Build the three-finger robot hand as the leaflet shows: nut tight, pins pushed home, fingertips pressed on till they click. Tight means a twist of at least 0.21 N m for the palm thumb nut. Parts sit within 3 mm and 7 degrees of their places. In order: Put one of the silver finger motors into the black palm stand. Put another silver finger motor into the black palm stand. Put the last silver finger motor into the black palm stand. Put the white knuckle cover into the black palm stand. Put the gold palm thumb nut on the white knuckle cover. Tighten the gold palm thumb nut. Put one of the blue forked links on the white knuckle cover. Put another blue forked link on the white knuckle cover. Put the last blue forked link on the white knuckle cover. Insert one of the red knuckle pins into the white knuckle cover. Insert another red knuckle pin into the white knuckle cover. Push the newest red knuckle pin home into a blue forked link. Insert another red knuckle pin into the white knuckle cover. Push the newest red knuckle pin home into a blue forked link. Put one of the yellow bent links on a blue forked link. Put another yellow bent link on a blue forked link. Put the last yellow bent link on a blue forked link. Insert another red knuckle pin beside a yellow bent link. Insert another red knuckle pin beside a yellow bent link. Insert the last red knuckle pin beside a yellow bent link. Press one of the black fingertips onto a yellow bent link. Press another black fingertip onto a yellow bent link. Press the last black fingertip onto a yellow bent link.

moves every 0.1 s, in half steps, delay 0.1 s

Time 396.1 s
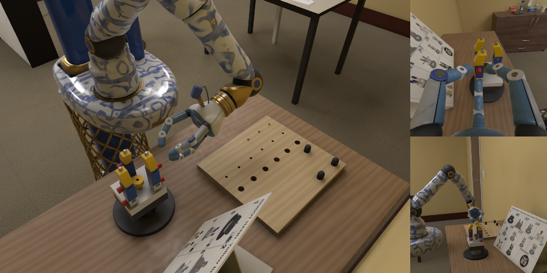C545 R481633370427530439460554574030t500477646i520511646m480511646e473552416

R589498536473528437500
R589500534475530436500
R585502531475534436500
R582502531478538437500
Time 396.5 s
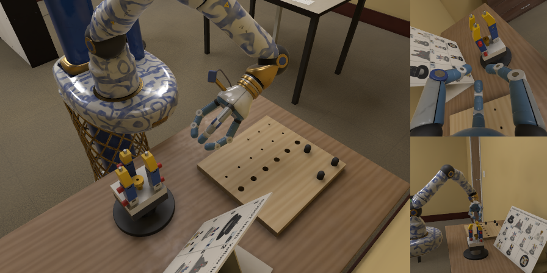C545 R500633378434551445503575566031t500477646i520512646m479512646e476552420

R581504529481542440500
R581506529482544442500
R583508528483548444500
R580510527486552445500
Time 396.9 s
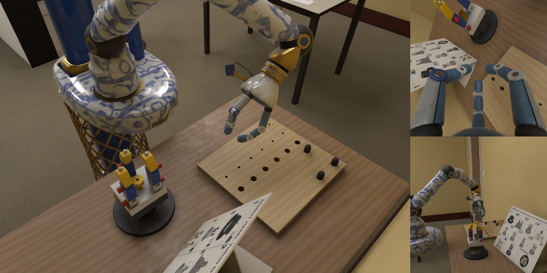C545 R518634385445570455554571545031t500477646i520512646m479512646e480554422

R580512525489554447500
R577514524492556448500
R580516525494558452500e515520495
R577520524496558453500e515522490
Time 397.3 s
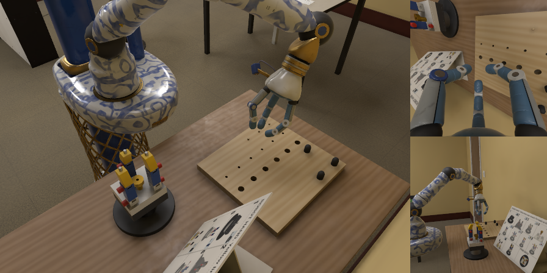C545 R536637392460586467589545510031t500477646i520512646m479512646e485557424

R579524523500562455500e517526494
R577526524504564458500
R577532524507564461500
R576540522510566462500
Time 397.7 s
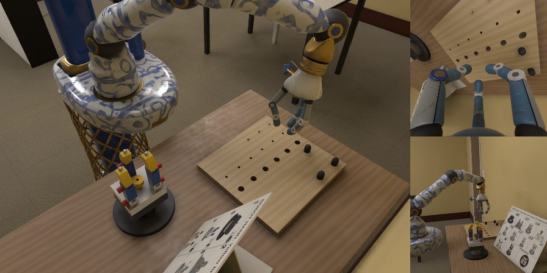C545 R553642398477596482593516466031t500477646i520512646m479512646e489564423

R576554522513566467500
R571566521514560471500
R549572513510542479500
R522566505505522488500
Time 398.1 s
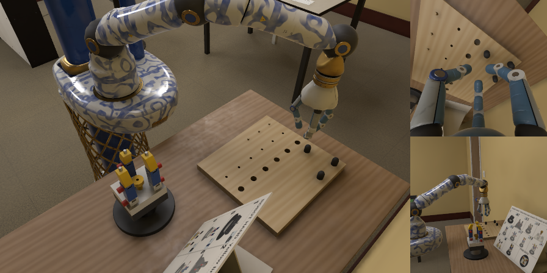C545 R570653404495600497569501427031t500477646i520512646m479512646e495573422

R507546501
R501526497
R499510498
hold
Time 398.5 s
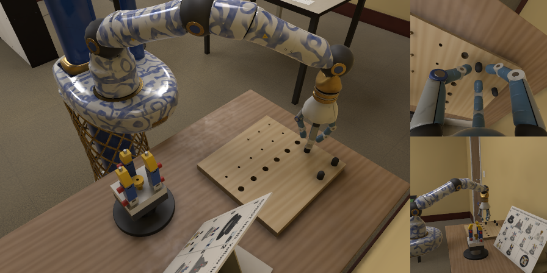C545 R573663405499600500561500421031t500477646i520512646m479512646e497578421

hold
hold
hold
R499506498
R499512498
